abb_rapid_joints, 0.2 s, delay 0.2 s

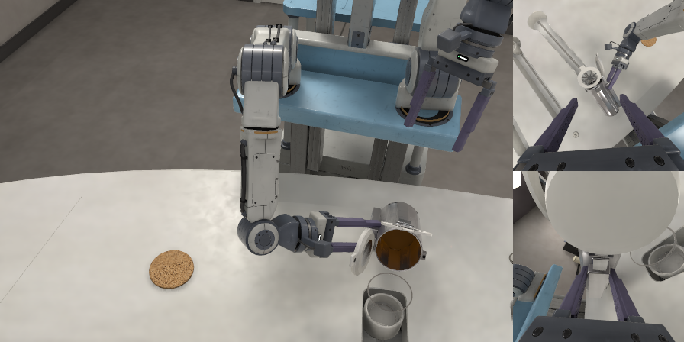R joints -13 59 88 66 84 95, 638 127 135, -48 82 -31, 53 -2 -85, 38. L joints 11 -16 114 15 63 136, 601 190 393, 35 -17 -92, -47 -88 -2, 80. Torso joints 780. Camera 1284 120 937, -66 -24 -71, -31 95 -3
T_ROB_R: MoveAbsJ [-13.4,59.3,88.1,65.9,83.5,94.8], vmax, fine, tool0;
T_ROB_R: g_MoveTo 37.8;
T_ROB_L: MoveAbsJ [10.8,-15.6,114.2,14.9,63.2,136.1], vmax, fine, tool0;
T_ROB_L: g_MoveTo 80.0;
Set_torso [780.0];

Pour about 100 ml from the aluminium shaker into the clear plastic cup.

T_ROB_R: MoveAbsJ [-13.6,62.5,85.6,67.3,85.6,96.7], vmax, fine, tool0;
T_ROB_R: g_MoveTo 27.6;
T_ROB_L: MoveAbsJ [10.8,-15.6,114.3,14.9,63.2,136.0], vmax, fine, tool0;
